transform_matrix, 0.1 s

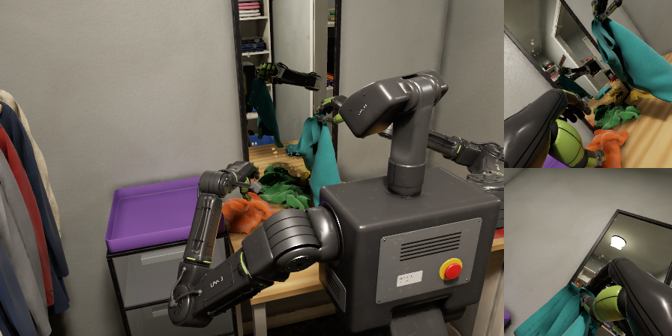R 556 -57 1230, 72 49 -50, 41 28 87, 0, tips 18 47 121, 15 62 126, 4 56 125, -13 52 122, -28 53 109. L 489 193 1063, 47 -33 -82, -67 48 -57, 60, tips 15 -9 125, 21 -84 125, 4 -84 125, -12 -85 122, -27 -87 110. Base. Camera -544 412 1580, 90 -19 -40, -24 -97 -6
right matrix: -0.562 0.412 0.717 0.556 0.827 0.275 0.490 -0.057 0.004 0.869 -0.495 1.230; gripper: 0.000; thumb: 0.018 0.047 0.121; index: 0.015 0.062 0.126; middle: 0.004 0.056 0.125; ring: -0.013 0.052 0.122; little: -0.028 0.053 0.109
left matrix: -0.583 -0.665 0.467 0.489 -0.813 0.477 -0.334 0.193 -0.001 -0.574 -0.819 1.063; gripper: 0.060; thumb: 0.015 -0.009 0.125; index: 0.021 -0.084 0.125; middle: 0.004 -0.084 0.125; ring: -0.012 -0.085 0.122; little: -0.027 -0.087 0.110
base: 0.000 0.000 0.000

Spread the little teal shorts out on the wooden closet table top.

right matrix: -0.562 0.412 0.717 0.555 0.827 0.276 0.490 -0.057 0.004 0.869 -0.495 1.230; thumb: 0.019 0.069 0.109; index: 0.020 0.039 0.117; middle: 0.005 0.049 0.120
left matrix: -0.560 -0.694 0.452 0.494 -0.826 0.432 -0.361 0.186 0.055 -0.576 -0.816 1.068; ring: -0.012 -0.083 0.122; little: -0.027 -0.086 0.110
